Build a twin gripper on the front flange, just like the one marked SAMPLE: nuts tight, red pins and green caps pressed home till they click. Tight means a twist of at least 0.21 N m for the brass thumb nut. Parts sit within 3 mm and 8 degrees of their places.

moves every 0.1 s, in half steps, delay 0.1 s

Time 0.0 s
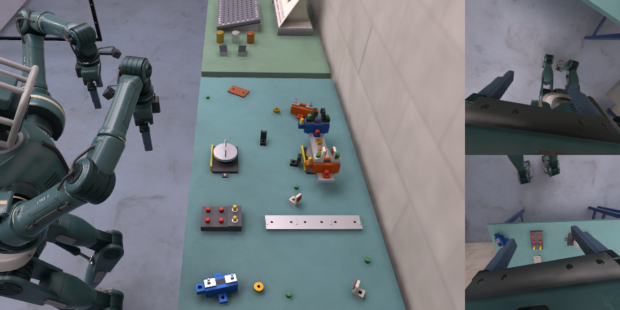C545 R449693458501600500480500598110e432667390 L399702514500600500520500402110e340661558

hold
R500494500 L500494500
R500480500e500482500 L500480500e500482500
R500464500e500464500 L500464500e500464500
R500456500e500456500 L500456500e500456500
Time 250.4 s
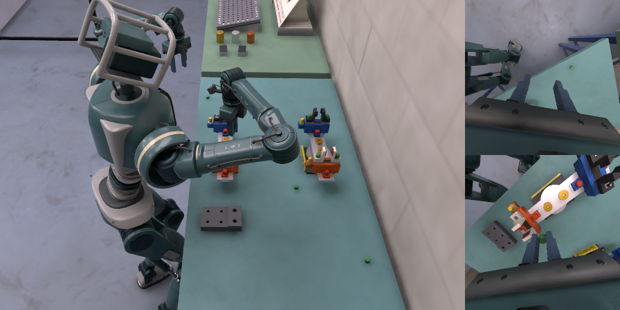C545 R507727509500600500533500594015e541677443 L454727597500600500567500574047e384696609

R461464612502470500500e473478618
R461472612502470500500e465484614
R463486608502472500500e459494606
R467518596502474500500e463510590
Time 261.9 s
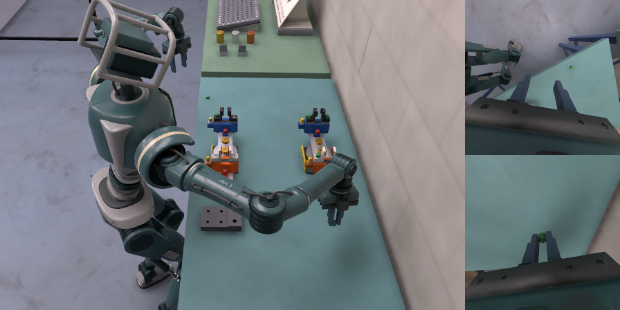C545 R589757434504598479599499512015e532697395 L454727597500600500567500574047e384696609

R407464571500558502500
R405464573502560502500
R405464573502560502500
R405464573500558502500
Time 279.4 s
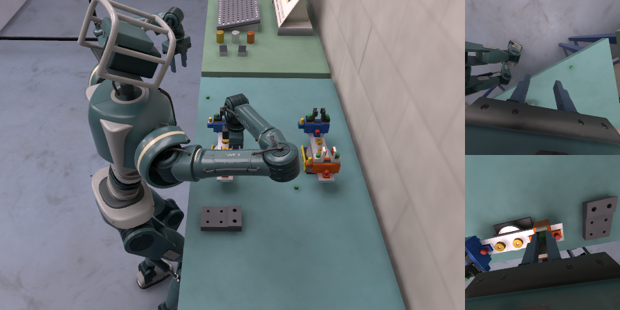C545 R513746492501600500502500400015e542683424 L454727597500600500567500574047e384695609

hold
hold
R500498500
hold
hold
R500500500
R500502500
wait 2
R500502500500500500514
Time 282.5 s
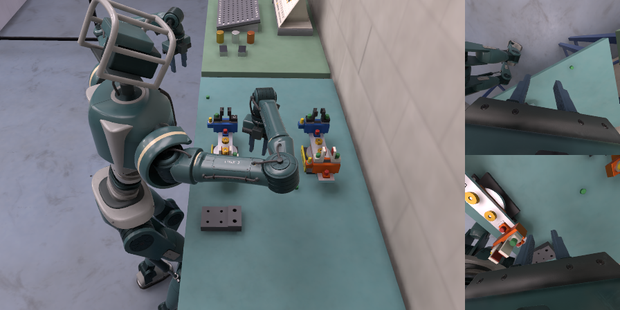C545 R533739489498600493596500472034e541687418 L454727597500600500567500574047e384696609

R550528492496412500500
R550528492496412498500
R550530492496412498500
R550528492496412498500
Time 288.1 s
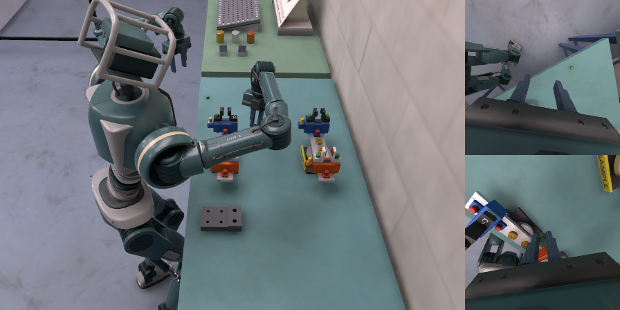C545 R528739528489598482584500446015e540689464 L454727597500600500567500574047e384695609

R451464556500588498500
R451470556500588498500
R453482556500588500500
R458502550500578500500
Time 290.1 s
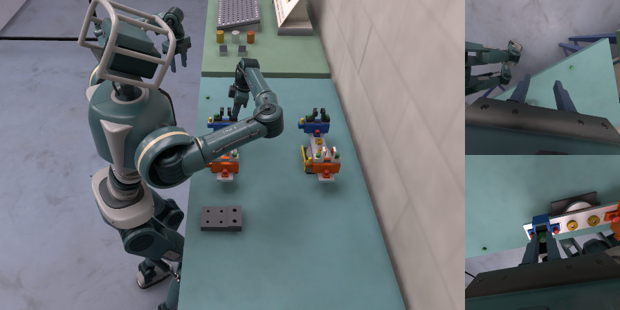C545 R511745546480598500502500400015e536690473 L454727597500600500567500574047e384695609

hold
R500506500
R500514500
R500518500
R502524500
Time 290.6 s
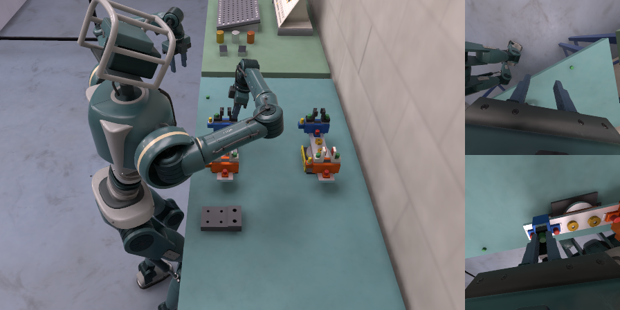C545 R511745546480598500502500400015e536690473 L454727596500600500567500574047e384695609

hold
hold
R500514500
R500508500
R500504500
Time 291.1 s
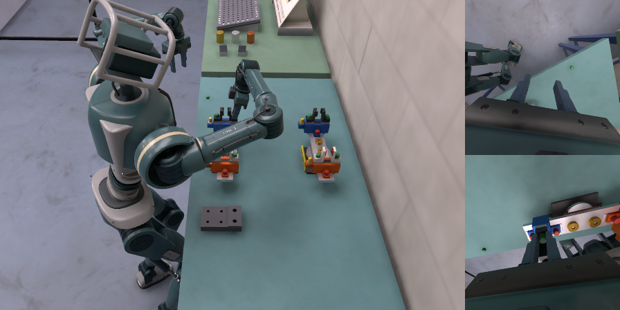C545 R511746546480598500502500400015e536691473 L454727596500600500567500574047e384695609

R500498500
hold
hold
R500500500
R500502500
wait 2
R500502500500500500514
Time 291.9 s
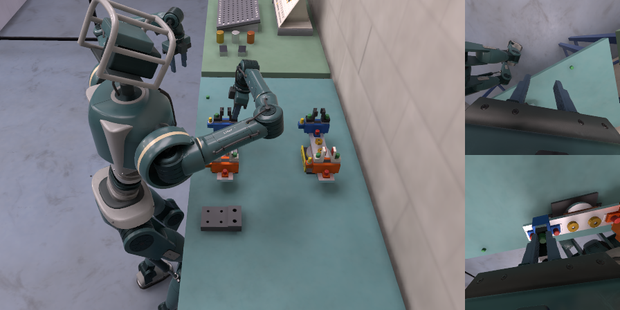C545 R511746546480598500502500400015e536691472 L454727597500600500567500574047e384695609

R500502500500500500509
hold
hold
hold
hold
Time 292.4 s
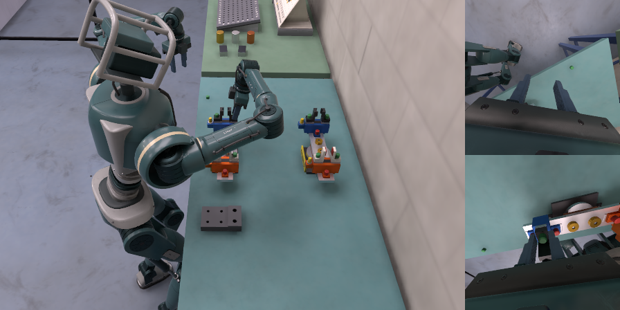C545 R511746546480598500502500400024e536691472 L454727597500600500567500574047e384695609

R500484500 L506510506500506500487
R500462500 L514520512500516500500
R502438496 L528536522500534500500
R506424486500504500500 L540552532500548500500
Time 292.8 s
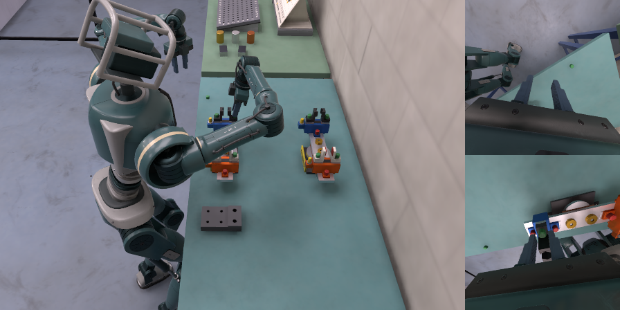C545 R511740546480598500502500400024e536689472 L456730599500600500573500568034e384696610

R518432452500508496500 L550568540500560500500
R529456416500512494500 L554576544500566500500
R537478394500516494500 L558576547502568500500
R539494386498518494500 L558576547502568498500e548514508
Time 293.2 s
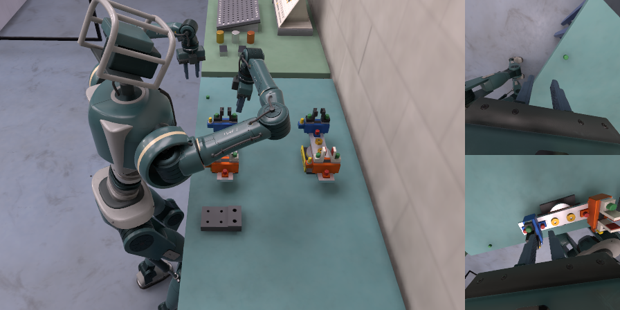C545 R517727530484599502492501400024e541681455 L468748609498600500598502521034e394700612

R539500380496518494500 L558578549500570498500e550512506
R539500380496516494500 L554578546502568498500
R541500378498516494500 L542576534502556498500
R541500378498516492500 L526570520502540498500
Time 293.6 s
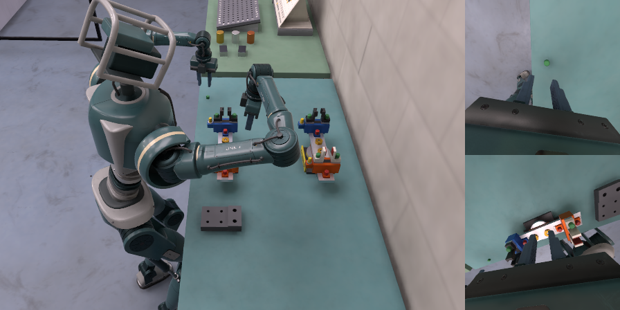C545 R525727507489599503481501402024e542681435 L478763618498600500597501477034e403702613

R539500378496516492500 L512552508502520500500
R541500378494518494500 L504536504
R541500378496518494500e455520388 L502518500500500498500
R539502380496516494500
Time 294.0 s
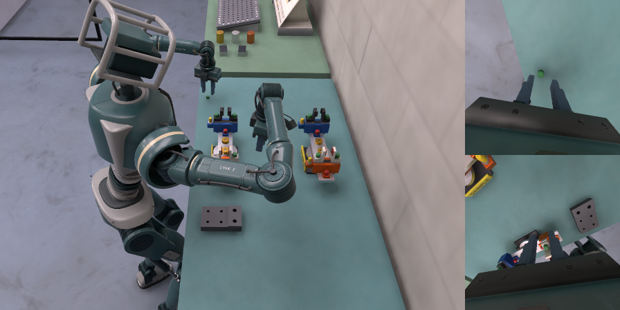C545 R535727477495600503467501406024e535686402 L480774620498600500593502464034e407706613

R537500382496516494500
R535500392496514494500
R527500422496510496500
R518502450496508496500
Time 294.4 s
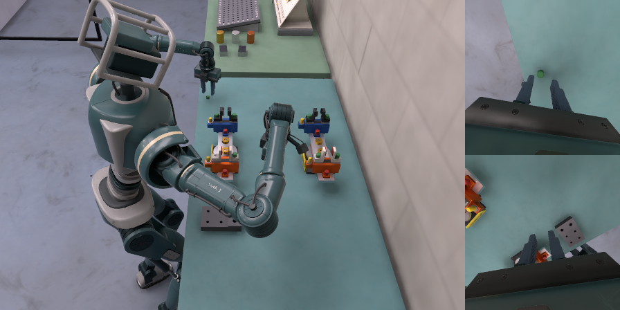C545 R542727457499600501458501409024e525691387 L480774620499600500593501464034e407706613

R508502476
R502500492
hold
hold
L496510504
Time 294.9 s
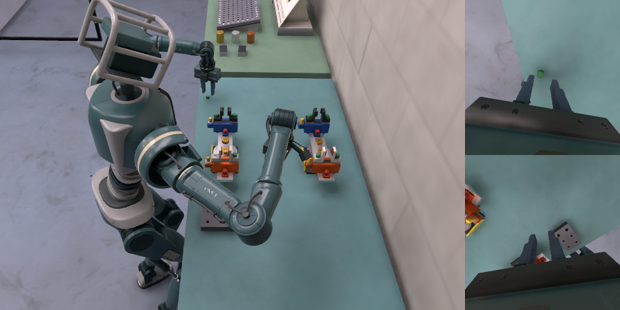C545 R543727452500600500456500410024e522694383 L480774620499600500593501464034e407706613

L494520506
L494528506
L496530504500502500500
L498526502
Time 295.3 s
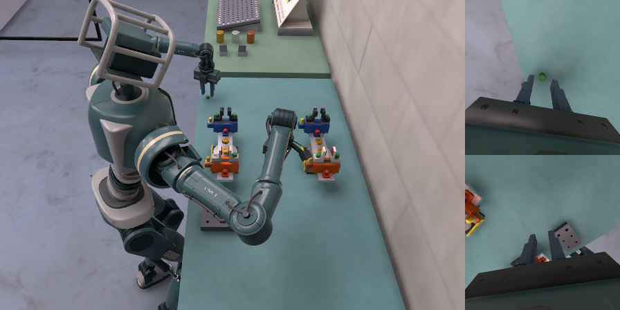C545 R543727452500600500456500410024e522694383 L479777621499600500593501464034e407707613

L500520500
hold
L500502500
hold
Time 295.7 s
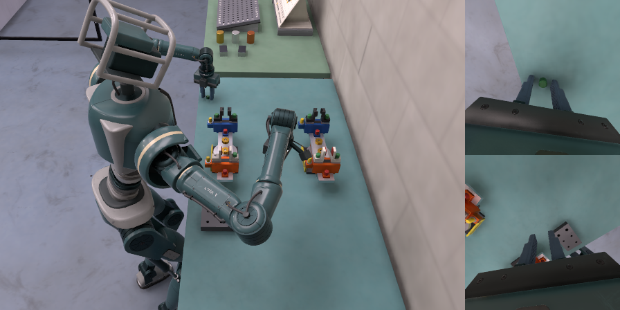C545 R543727452500600500456500410024e522694383 L479782621499600500593501463034e407709613

hold
L500500500500500500466
hold
hold
hold
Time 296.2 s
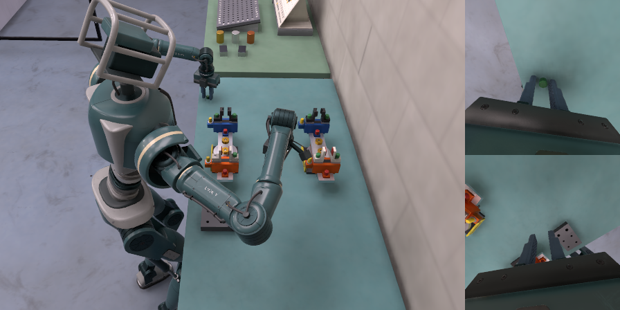C545 R543727452500600500456500410024e522694383 L479782621499600500593501463022e407709613

hold
hold
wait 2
L500482500
L500462498
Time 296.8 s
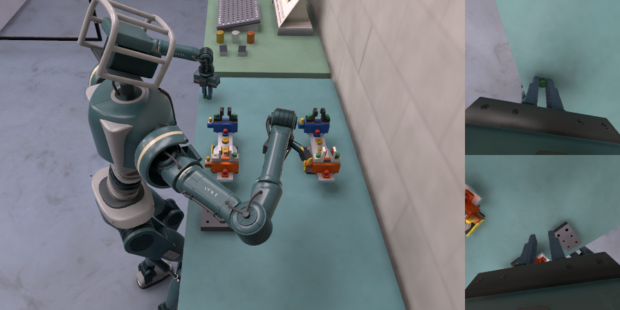C545 R543727452500600500456500410024e522694383 L479781621499600500593501463015e407709613

R500500500 L500440496
L500422494
L500410482500508502500
L502412464500516502500
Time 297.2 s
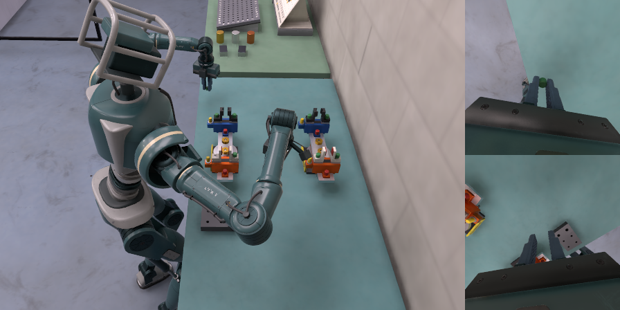C545 R543727452500600500456500410024e522694383 L479766620499600501593501462015e405705613

L507422442500520500500
L509434420500524500500
L509452402500528502500e524478498
L511466386500530502500
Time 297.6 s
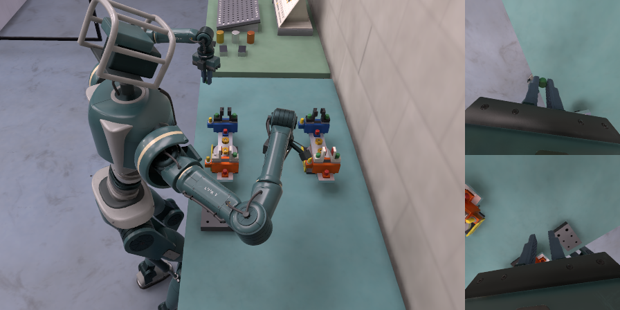C545 R543727452500600500456500410024e522694383 L481749602499600501583501445015e408699613

L513474382498530500500
L513476380498530500500
L513480380498530502500
L513480378498530500500
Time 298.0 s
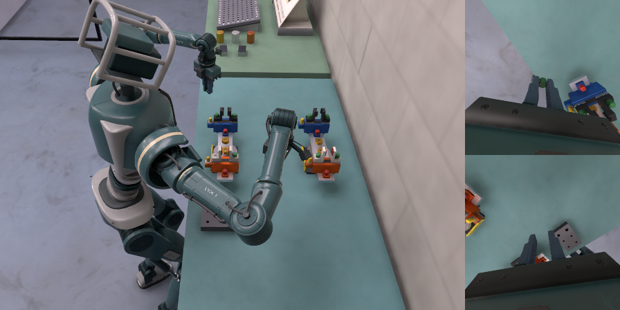C545 R543727452500600500456500410024e522694383 L484744579499600501571501429015e416697612

L513478382500530500500
L513478380500530500500e590474469
L513478380498528500500
L513480382498528500500
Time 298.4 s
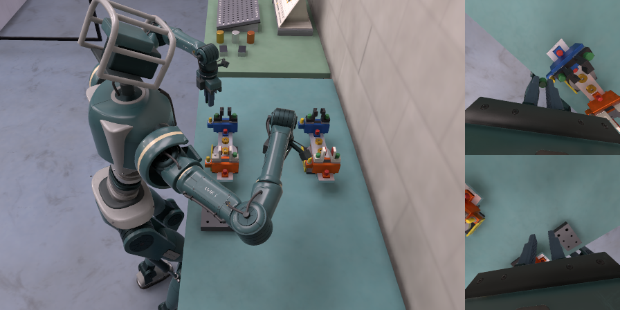C545 R543727452500600500456500410024e522694383 L488739552499600501552501415015e435693607

L513480380498530500500
L513478378500530500500
L513476380500530500500
L513478380498530500500
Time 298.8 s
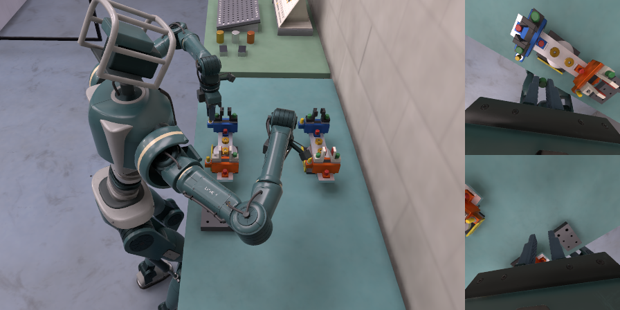C545 R543727452500600500456500410024e522694383 L491734525500600501532501405015e456688594

L515480382498530500500e569474407
L515482384498530500500
L511506406498524500500
L509532432498518500500
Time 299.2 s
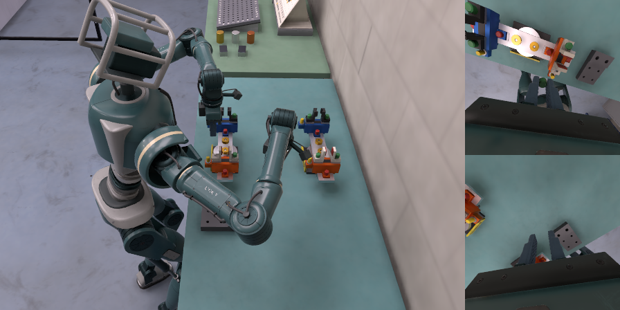C545 R543727452500600500456500410024e522693383 L494730499499600501510501400015e473683573

R500500502 L506548464498512498500
L502552488
L500546500500500500500
L500536502
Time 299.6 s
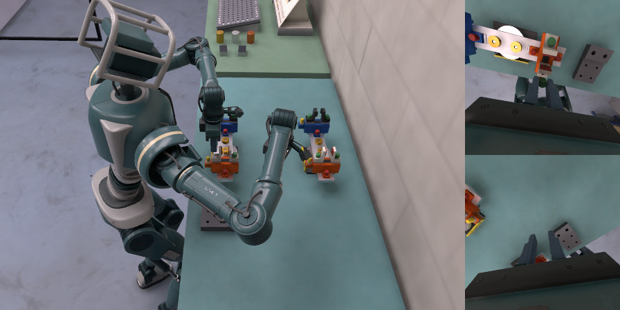C545 R543727452500600500456500410024e522694383 L495740492500600500502500400015e477687565

L500522500
hold
hold
hold
hold
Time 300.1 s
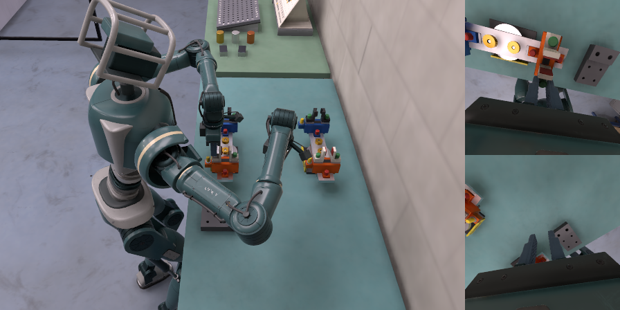C545 R543727452500600500456500410024e522694383 L495744492500600500503500400015e478690565

hold
L502498502
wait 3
L502504500
L504508498
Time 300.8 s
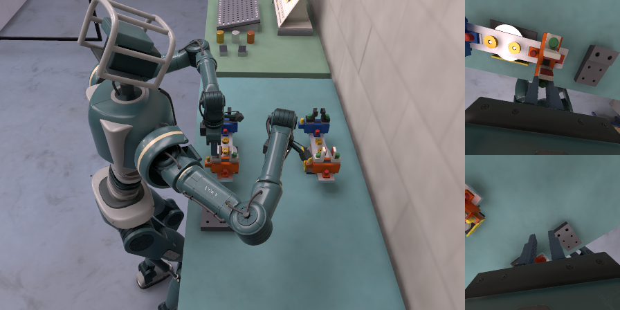C545 R543727452500600500456500410024e522694383 L495744492500600501503501400015e478690565

hold
hold
L500502500
hold
L500500500
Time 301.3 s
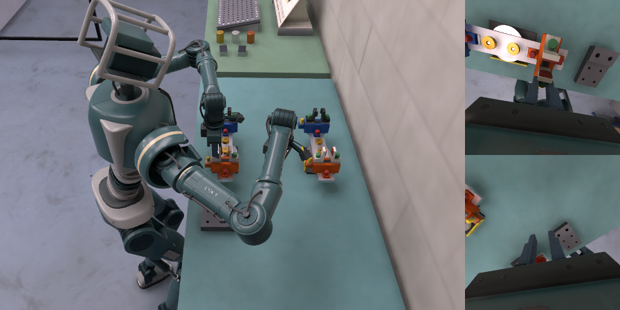C545 R543727452500600500456500410024e522694383 L496745492500600501503501400015e478690565

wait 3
L500502500
L502506500
L502508500
L500508500
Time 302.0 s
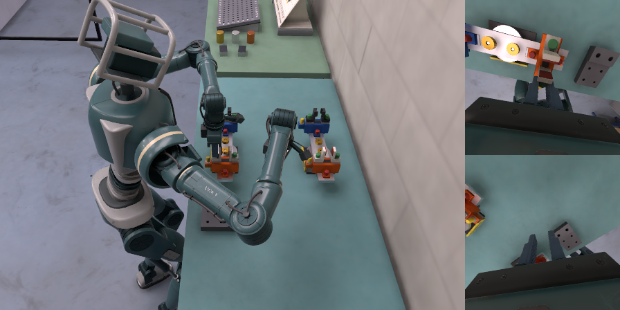C545 R543727452500600500456500410024e522694383 L496745492500600501503501400015e478691565

L500506500
hold
hold
hold
L500506500
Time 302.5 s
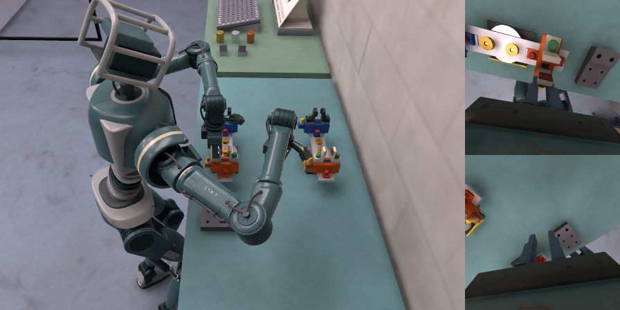C545 R543727452500600500456500410024e522694383 L496747492500600500503501400015e478691565

L500514500
L500518500
L500520500
L500520500
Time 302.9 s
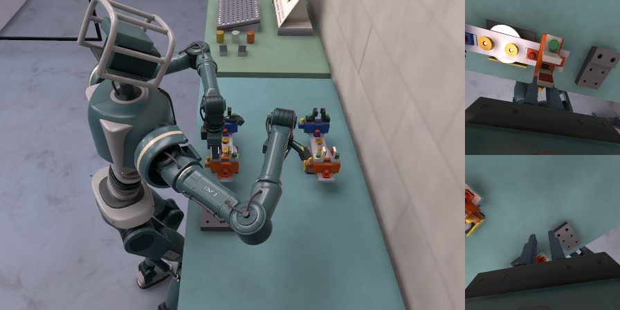C545 R543727452500600500456500410024e522693383 L496748492500600500503500400016e478692565

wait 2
L500514500
L500508500
L500502500
L500498500
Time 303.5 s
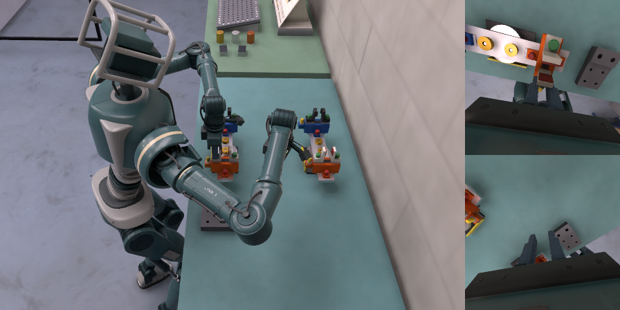C545 R543727452500600500456500410024e522694383 L496748492500600500503500400015e478692565

hold
hold
L500500500
L500504500
L500504500
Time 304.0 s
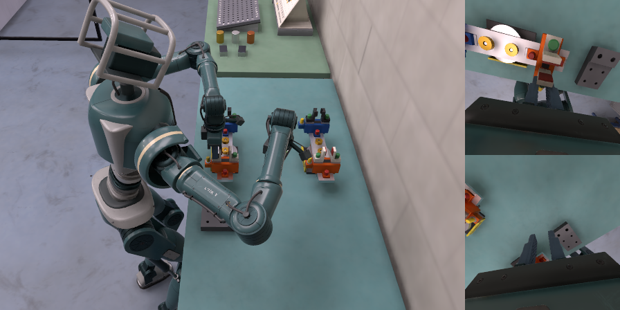C545 R543727452500600500456500410024e522694383 L496747492500600500503500400015e478692565

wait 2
L500498500
L500490500
L500482500
L500480500
hold
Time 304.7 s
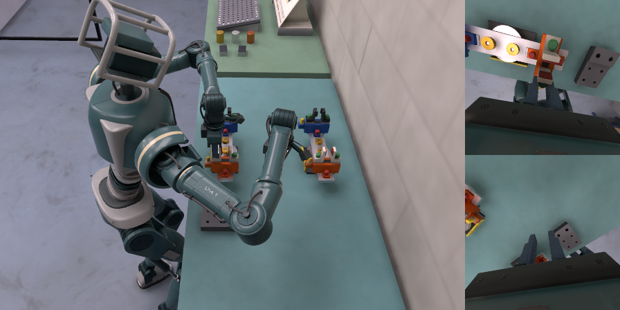C545 R543727452500600500456500410024e522694383 L496745492500600501503501400015e478691565

L500500500
L500504500
hold
hold
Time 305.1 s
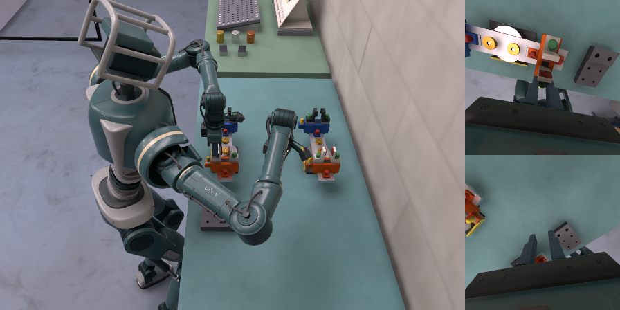C545 R543727452500600500456500410024e522694383 L496744492500600501503501400015e478690565

hold
L498502500
L498506500
L500508500
L502508500
L502506500
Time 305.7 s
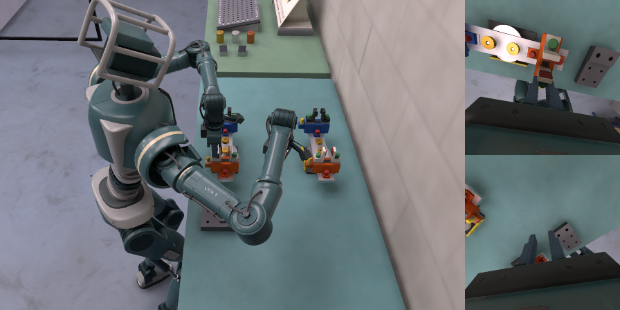C545 R543727452500600500456500410024e522694383 L495745492500600501503501400015e478691565

L500506500
hold
L498502500
hold
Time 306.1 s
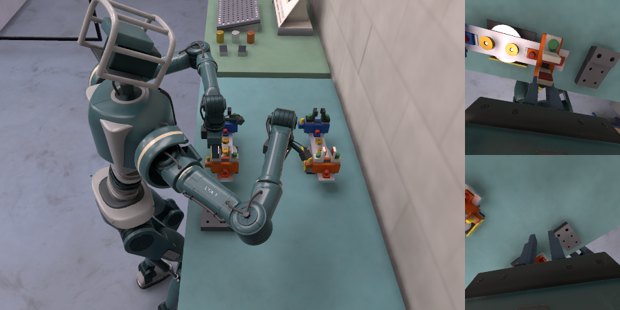C545 R543727452500600500456500410024e522694383 L496747492500600501503501400015e478691565

hold
L500506500
L500512500
L500514500
L500516500
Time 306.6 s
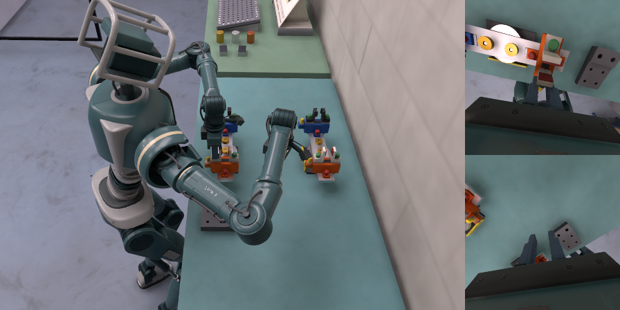C545 R543727452500600500456500410024e522693383 L496748492500600500503500400015e478692565

L498520500
L498526500
hold
hold
L500520500
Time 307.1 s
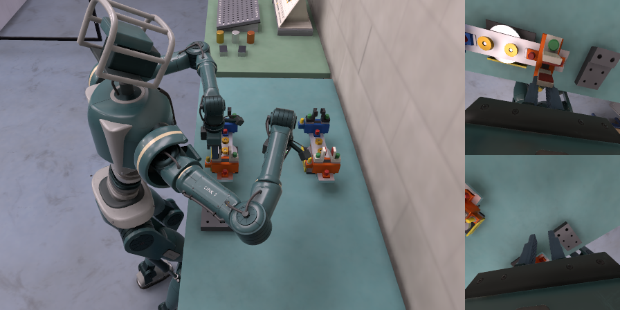C545 R543727452500600500456500410024e522693383 L496748492501600500503500400015e478692565

L500512500
L498506500
L498500500
L498498500
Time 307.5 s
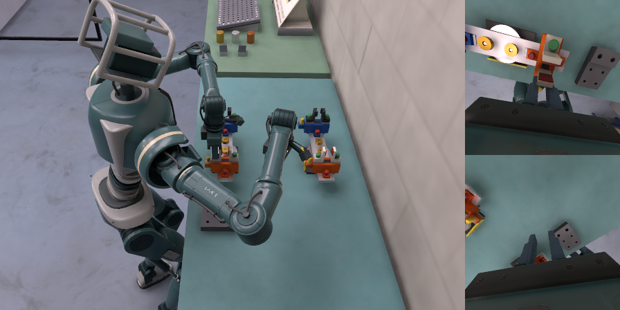C545 R543727452500600500456500410024e522694383 L496748492500600500503500400015e478692565

hold
hold
hold
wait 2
L500490500
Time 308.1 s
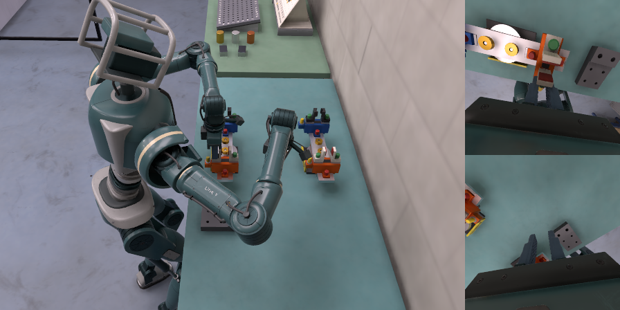C545 R543727452500600500456500410024e522694383 L495747492500600501503501400015e478692565

L500480500
L500484500
hold
hold
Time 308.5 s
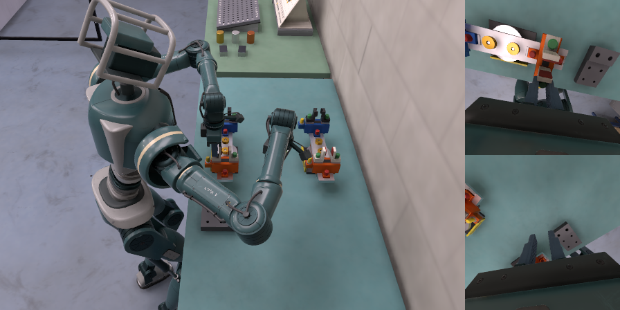C545 R543727452500600500456500410024e522693383 L495745492500600501503501400015e478690565

L498502498
L498504498
L500506500
L502508500
L502508500
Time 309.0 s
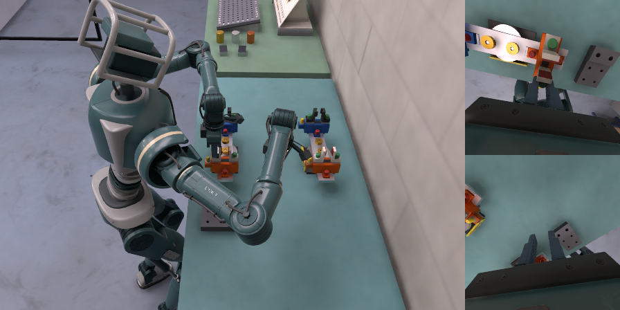C545 R543727452500600500456500410024e522694383 L495746492500600501503501400015e478691565

L500508500
hold
hold
hold
